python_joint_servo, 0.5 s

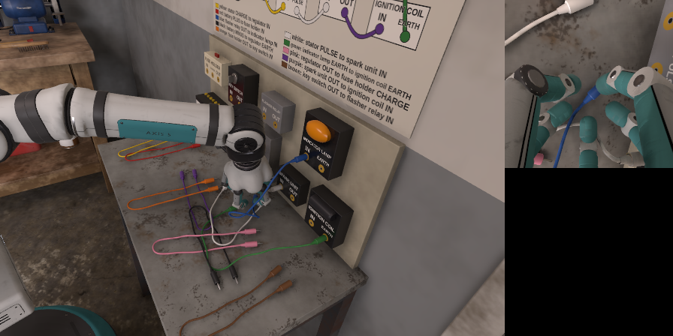R joints 35 31 68 21 74 15, 645 -307 42, 31 21 -93, 57 -82 1, 34, tips 0 -25 147, 24 -8 146, 15 20 147, -15 20 146, -23 -8 147. Torso joints 347. Base. Camera 216 -711 553, 59 55 -59, 71 -70 5
arm.servo_j([0.617, 0.535, 1.186, 0.373, 1.292, 0.265])
arm.gripper.move(0.034)
arm.move_thumb(0.000, -0.025, 0.147)
arm.move_index(0.024, -0.008, 0.146)
arm.move_middle(0.015, 0.020, 0.147)
arm.move_ring(-0.015, 0.020, 0.146)
arm.move_little(-0.023, -0.008, 0.147)
torso.move(0.347)
base.move(0.000, 0.000, 0.000)

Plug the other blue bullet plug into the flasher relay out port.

arm.servo_j([0.613, 0.561, 1.153, 0.373, 1.299, 0.274])
arm.move_thumb(0.000, -0.026, 0.146)
arm.move_index(0.023, -0.007, 0.146)
arm.move_ring(-0.014, 0.021, 0.146)
arm.move_little(-0.023, -0.007, 0.147)
